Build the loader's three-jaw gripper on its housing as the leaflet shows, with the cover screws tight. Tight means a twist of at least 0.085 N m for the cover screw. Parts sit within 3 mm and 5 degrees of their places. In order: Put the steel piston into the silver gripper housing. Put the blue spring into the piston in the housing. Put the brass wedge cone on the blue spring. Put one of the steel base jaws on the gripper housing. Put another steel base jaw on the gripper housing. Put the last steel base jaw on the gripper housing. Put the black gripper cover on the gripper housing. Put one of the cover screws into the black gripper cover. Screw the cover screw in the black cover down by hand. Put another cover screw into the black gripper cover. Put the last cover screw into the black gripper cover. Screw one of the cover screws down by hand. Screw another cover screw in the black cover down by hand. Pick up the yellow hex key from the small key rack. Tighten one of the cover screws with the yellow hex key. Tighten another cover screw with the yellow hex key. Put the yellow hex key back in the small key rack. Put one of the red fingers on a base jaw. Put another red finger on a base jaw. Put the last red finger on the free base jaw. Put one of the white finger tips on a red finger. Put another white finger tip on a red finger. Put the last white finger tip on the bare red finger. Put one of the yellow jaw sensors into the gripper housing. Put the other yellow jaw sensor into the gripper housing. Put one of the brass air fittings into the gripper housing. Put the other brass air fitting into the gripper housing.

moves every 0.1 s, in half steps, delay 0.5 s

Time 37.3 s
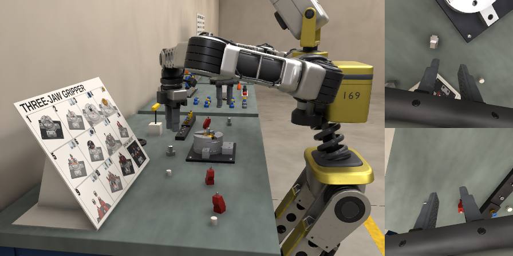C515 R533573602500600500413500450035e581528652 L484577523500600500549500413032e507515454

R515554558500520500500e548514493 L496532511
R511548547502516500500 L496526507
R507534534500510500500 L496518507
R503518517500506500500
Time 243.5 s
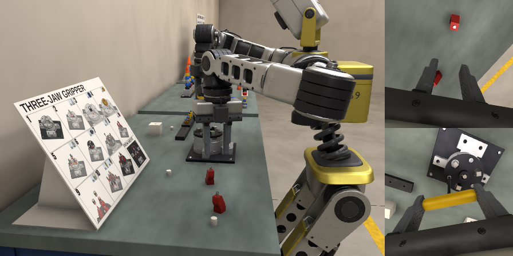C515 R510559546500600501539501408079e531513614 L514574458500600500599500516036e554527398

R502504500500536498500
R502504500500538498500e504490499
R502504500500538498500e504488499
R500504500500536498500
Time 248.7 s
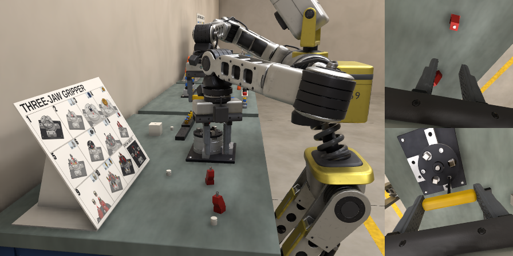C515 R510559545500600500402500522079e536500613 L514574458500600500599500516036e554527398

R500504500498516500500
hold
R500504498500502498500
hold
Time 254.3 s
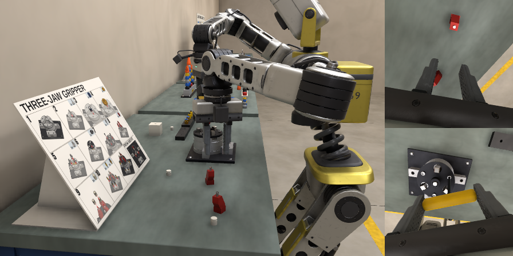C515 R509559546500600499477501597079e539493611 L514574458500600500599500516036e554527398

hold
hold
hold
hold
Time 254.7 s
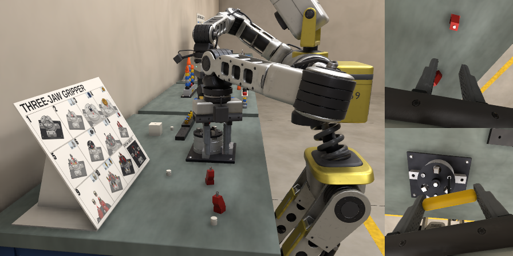C515 R510559546500600499486501599079e540492611 L514574458500600500599500516036e554527398

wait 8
R498504500500508500500
R498504500500512500500
hold
hold
R498504500500512500500
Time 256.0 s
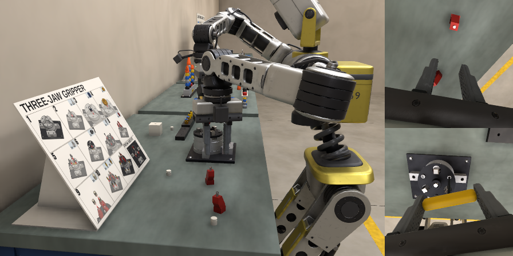C515 R509559546500600500487500599079e540492611 L514574458500600500599500516036e554527398

R498506500500520500500e507490497
R498506502498516502500
hold
R498506500500502500500
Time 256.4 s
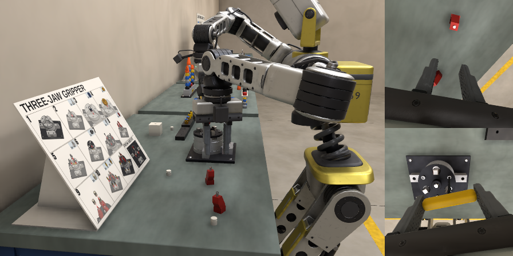C515 R509559546500600500492500600079e540492610 L514574458500600500599500516036e554527398

hold
hold
R498506500500512500500
R498504502500520500500
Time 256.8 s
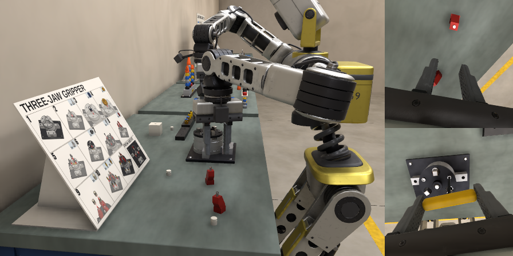C515 R509559546500600499501501600079e541491610 L514574458500600500599500516036e554528398

hold
hold
hold
hold
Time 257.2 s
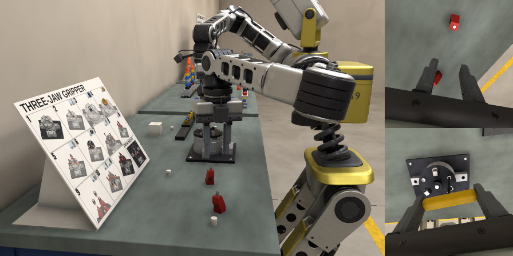C515 R509559546500600500504500600079e541490609 L514574458500600500599500516036e554528398

hold
hold
hold
hold
R498504500500502500500
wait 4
R500504500500498502500
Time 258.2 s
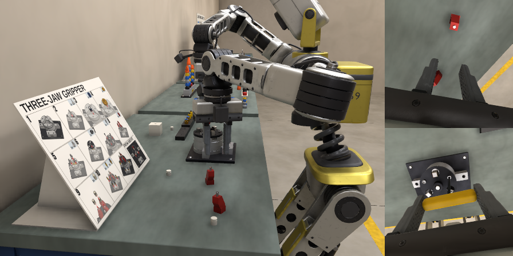C515 R509559546500600500510500600079e541490609 L514574458500600500599500516036e554528398

R500502500500494502500
R498502498500494500500
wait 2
R500502500
R500500500
R500494500
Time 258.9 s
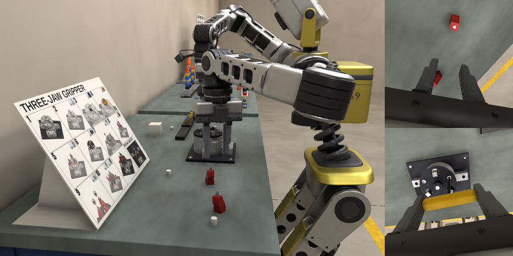C515 R510559546499600500507500600079e541490610 L514574458500600500599500516036e554528398

R500484500
R498472500
R498468502
R500478502
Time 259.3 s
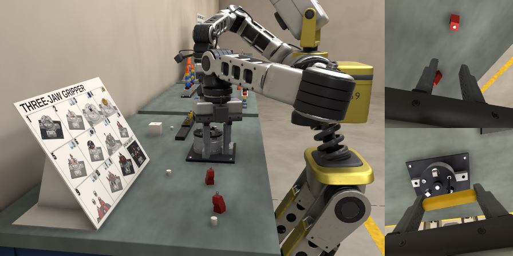C515 R509559546500600500506500600079e541490609 L514574458500600500599500516036e554528398

R500492500
hold
hold
R500500498500482500500
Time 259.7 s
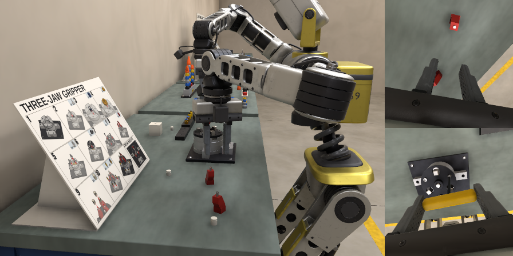C515 R509555546499600500507500600079e542489610 L514574458500600500599500516036e554528398

R499500496500462500500
R499500494500442500500
R500500490500426500500
R500500490498420500500e486518499
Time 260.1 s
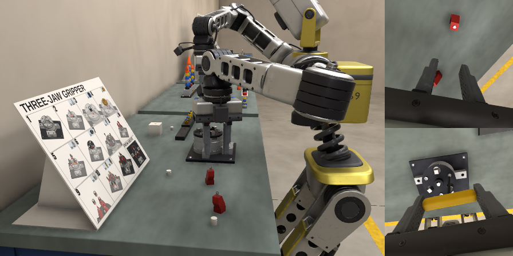C515 R509553546500600500506500600079e542489610 L514574458500600500599500516036e554528398

R500500490500418500500e486516497
R498498489500418500500e484518497
R498500489500418500500e484520497
R498500489500418500500e485520495
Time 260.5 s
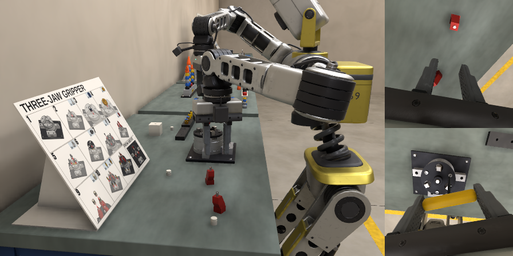C515 R509553545500600500473500596079e541491610 L514574458500600500599500516036e554528398

R500500490500416500500e485520495
R500498490500416500500e487518495
R500498492500418500500e487518493
R500500490500418500500e487518493
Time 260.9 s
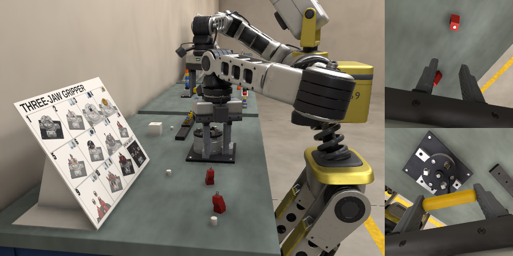C515 R509553542500600499418501557079e536496609 L514574458500600500599500516036e554527398

R498500489500418500500e487518491
R498500489500418500500e487518491
R498500491500418500500e487518491
R498500489500418500500e487516491
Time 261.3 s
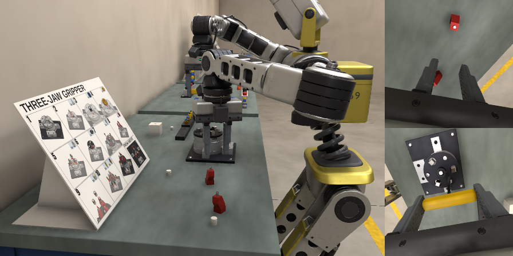C515 R509553540500600500400500506079e534499608 L514574458500600500599500516036e554527398

R500500490500418500500e488514489
R500500490500416500500e490514490
R498500489500416500500
R498500489500418500500
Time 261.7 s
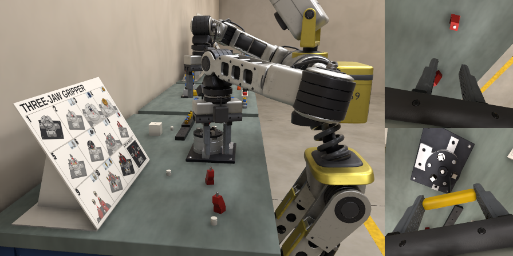C515 R508553538501600500415501447079e531503607 L514574458500600500599500516036e554528398

R500498490500418500500
R500500492502418500500
R500500492502418500500
R498500489500418500500e494510491
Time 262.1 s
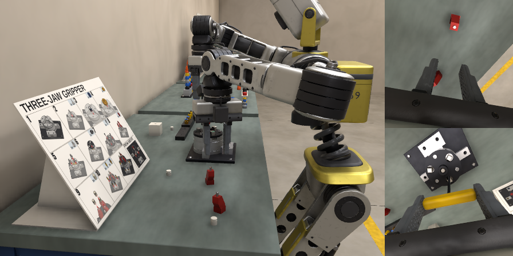C515 R508553536501600500470501405079e528507604 L514574458500600500599500516036e554527398

R498500489500418500500e494508491
R498500489500416500500e494510491
R498500489500420500500
R500500492500434500500
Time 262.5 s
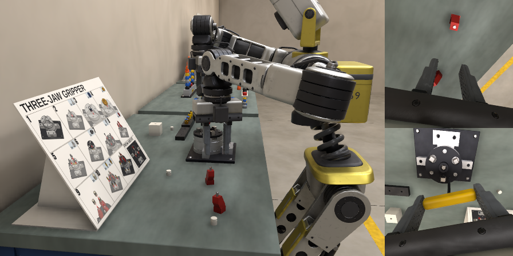C515 R508553534500600501531501405079e526511602 L514574458500600500599500516036e554527398

R501498494500452500500
R501498496500476502500
R498500498500492502500
R500500500
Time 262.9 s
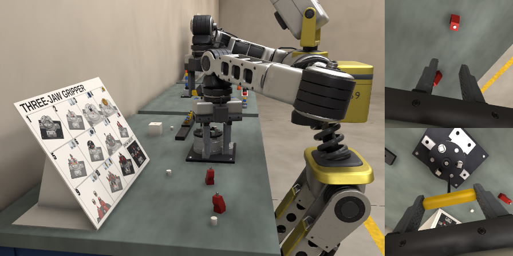C515 R508553531499600501580501440079e525513599 L514574458500600500599500516036e554527398

hold
hold
hold
R500504500
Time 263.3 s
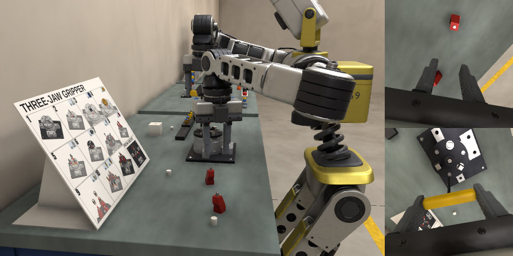C515 R508552530498600501591502459079e524514598 L514574458500600500599500516036e554527398

R500508500500500498500
R500512500
R500514500
R500516500498500500500
R500516500
R500512500
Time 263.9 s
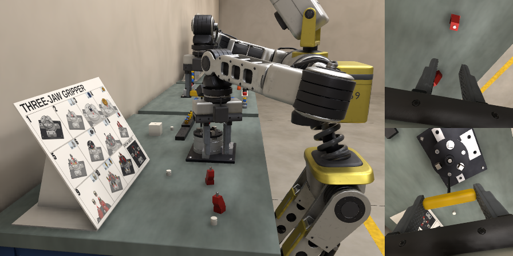C515 R508553530499600501591501459079e524515599 L514574458500600500599500516036e554527398

R498508500
hold
hold
R500502500
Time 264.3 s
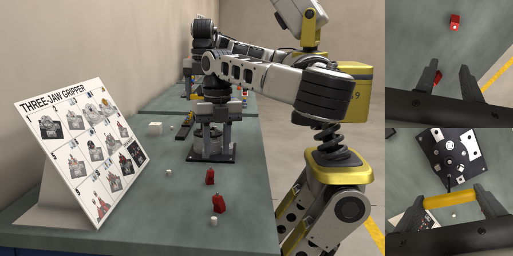C515 R508556530500600500591500460079e524517599 L514574458500600500599500516036e554527398

hold
hold
hold
R500502500
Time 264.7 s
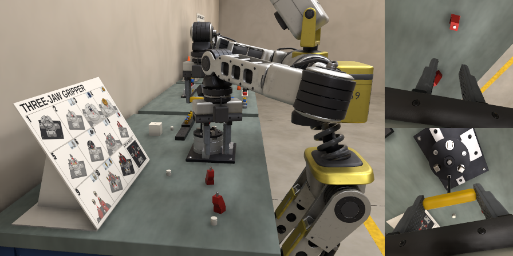C515 R508558530500600500591500460079e524517599 L514574458500600500599500516036e554527398

R500504500
R500506500
R500506500
R500506500
R498508500
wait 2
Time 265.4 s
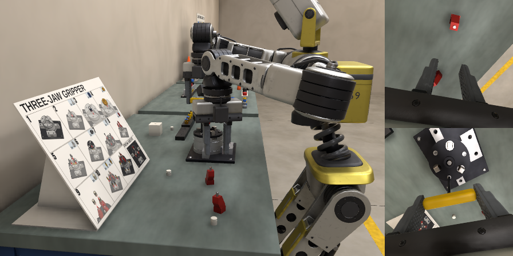C515 R508558531500600500591500459079e524517599 L514574458500600500599500516036e554527398

hold
hold
hold
hold
R498506500500502500500
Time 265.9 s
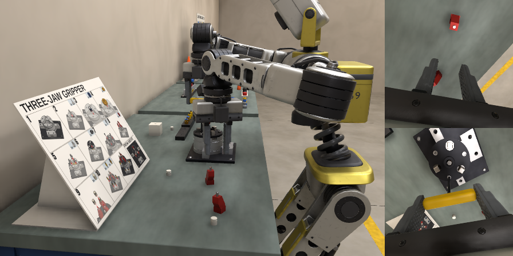C515 R508558531500600500591500459079e524518599 L514574458500600500599500516036e554527398

R500506500500506500500
R500506500500506500500
R500506500500506500500
hold
R500506500500502500500
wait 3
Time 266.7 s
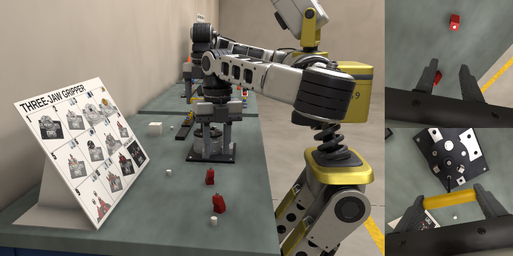C515 R508558531500600500590500456079e524518599 L514574458500600500599500516036e554527398

R500504500
R500502500
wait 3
R500504500
hold
R498506500
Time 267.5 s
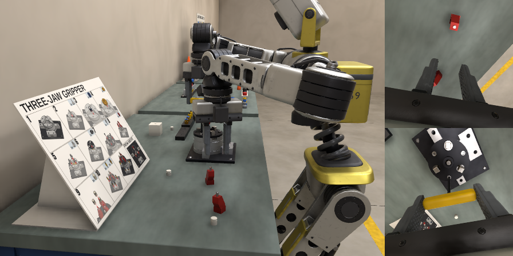C515 R508558531500600500589500455079e524517599 L514574458500600500599500516036e554527398

R498508500
R498510500
hold
hold
R498508500
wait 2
R500508500500504502500
R500508500500510502500
R500506500500516500500
R498506500500520500500
R500506500500522500500
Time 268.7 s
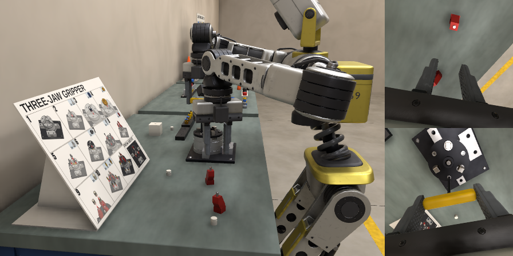C515 R508558531500600500589500455079e524518599 L514574458500600500599500516036e554527398

R500506498500522500500
R500508500500522500500
R500508500500522500500
R500508500500522500500
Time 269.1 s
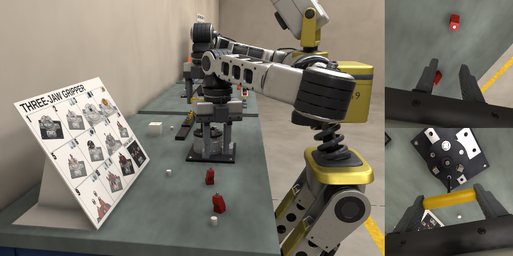C515 R508558530500600500585500448079e524517599 L514574458500600500599500516036e554527398

R500508500500522500500
R500508500500522500500
R500508500500522500500
R500508500500522500500
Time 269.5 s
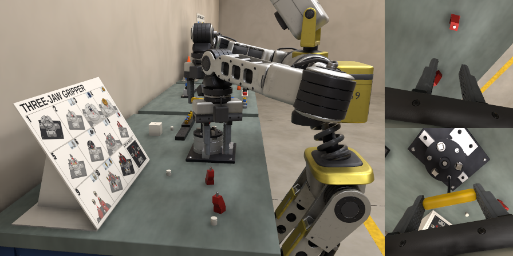C515 R508558530500600500574500433079e524517600 L514574458500600500599500516036e554527398

R498508500500522500500
R498506500500524500500e502494500
R498506500500524500500e502492500
R500506500500522500500
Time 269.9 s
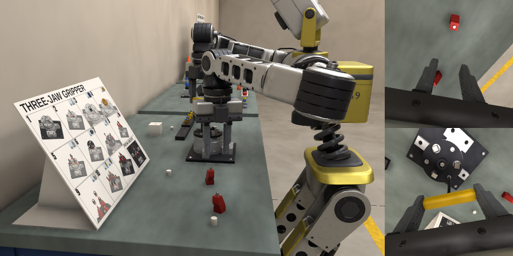C515 R508558530499600500564500423079e524516600 L514574458500600500599500516036e554527398

R500506500500522500500
R500506500500522500500
R498506500500522500500
R498506498500522500500
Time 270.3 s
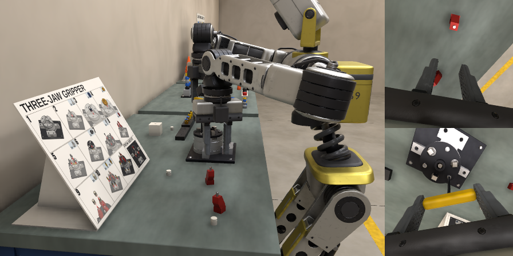C515 R508558530500600500550500413079e524515600 L514574458500600500599500516036e554527398

R498506498500522500500
R498506498500522500500
R498506500500522500500
R500506500500522502500
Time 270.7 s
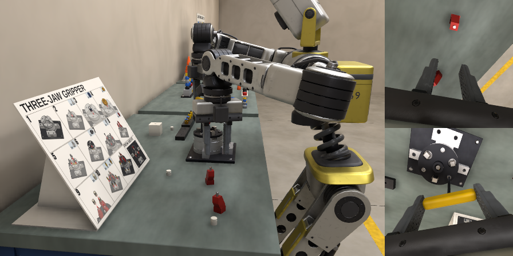C515 R508558530500600500535500406079e524514600 L514574458500600500599500516036e554527398

R500506500500522502500
R498506500500522500500
R498506500500522500500
R500506500500518500500
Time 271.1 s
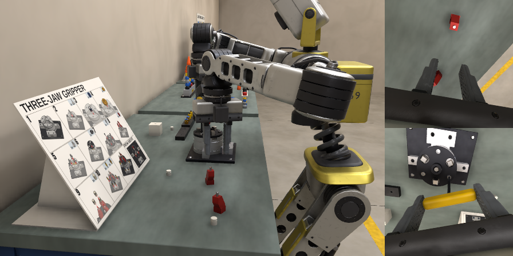C515 R508558530500600501518501402079e525513599 L514574458500600500599500516036e554527398

R500506500500514502500
hold
R498506500500502500500
hold
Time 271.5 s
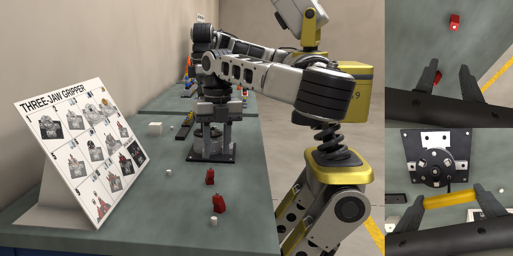C515 R508558530500600500503500400079e525513599 L514574458500600500599500516036e554527398

hold
R500500500
R500494500
R500484500
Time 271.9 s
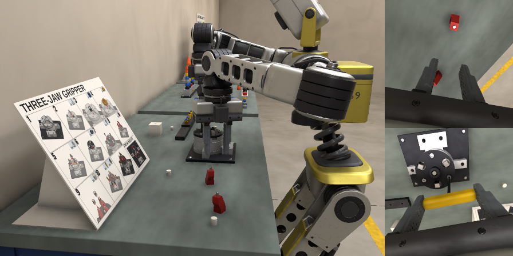C515 R508558530500600500495500400079e525512599 L514574458500600500599500516036e554527398

R500478500
R500480500
R498486500
R498492498
hold
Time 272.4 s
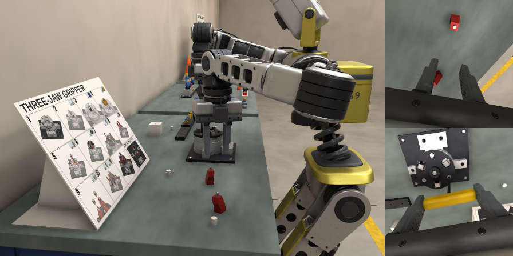C515 R508558530500600500495500400079e525512599 L514574458500600500599500516036e554527398

hold
hold
R502504502500502500500
R502508502
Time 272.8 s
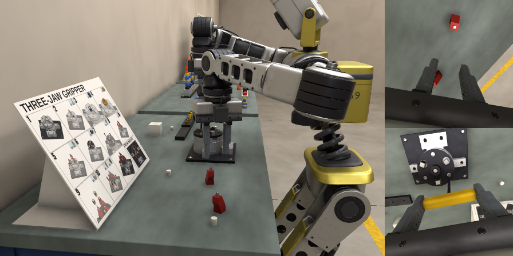C515 R508554530500600500495500400079e525510599 L514574458500600500599500516036e554527398

R502512500500502500500
R500516500500504500500
R500516500
R500512502
hold
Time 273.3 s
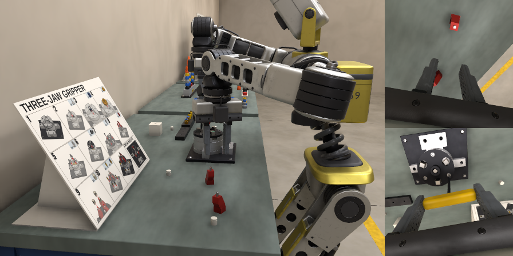C515 R508554530500600500495500400079e525510599 L514574458500600500599500516036e554527398

hold
hold
R500502500
hold
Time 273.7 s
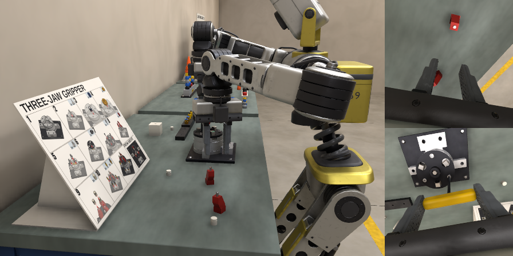C515 R508557530500600500493500400079e525512599 L514574458500600500599500516036e554527398

R500504500
R500506500
R500506500
R500506500
hold
R500508500
hold
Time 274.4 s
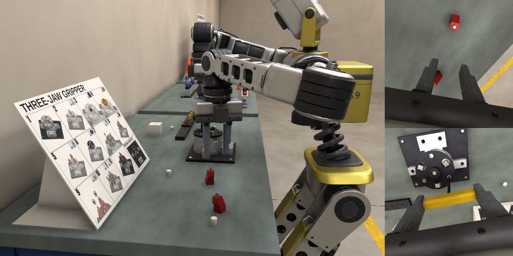C515 R508558530500600500493500400079e525512600 L514574458500600500599500516036e554527398

hold
R500506502
R500504502
R498504502500494498500
R498504500502490498500
R498506500502488500500
R500506500500490500500
R500506500500502500500
R500506500500512500500e504492503
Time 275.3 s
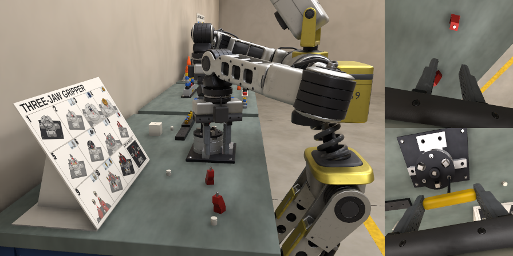C515 R508558530500600500493500400079e525513600 L514574458500600500599500516036e554527398

R500506502500518500500e504492503
R500506502500518500500
R498506502500516500500
R498506500502514500500
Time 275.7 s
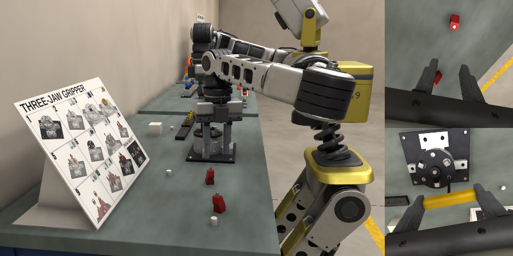C515 R508558530500600500500500400079e525513599 L514574458500600500599500516036e554527398

R498506500502510500500
hold
hold
R500506502500508500500
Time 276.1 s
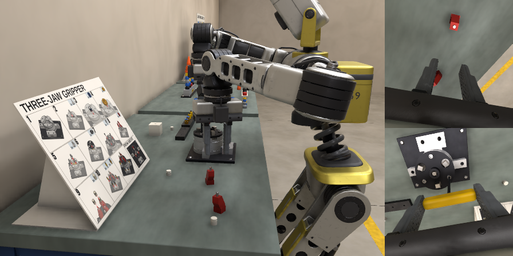C515 R508558530500600500489500401079e525512600 L514574458500600500599500516036e554527398

R500506500500516500500
R500506500500526500500
R498506500500534500500
R498506500500538500500
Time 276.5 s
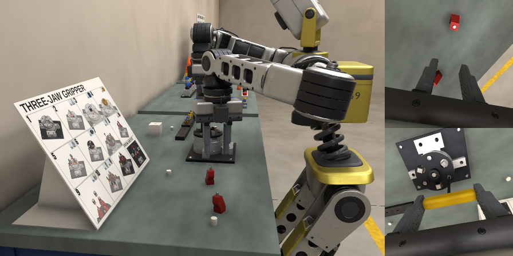C515 R508558530500600501483501402079e525511599 L514574458500600500599500516036e554527398

R498506500500538500500
R498506500500538500500
R498506500500538500500
R500506500500538500500
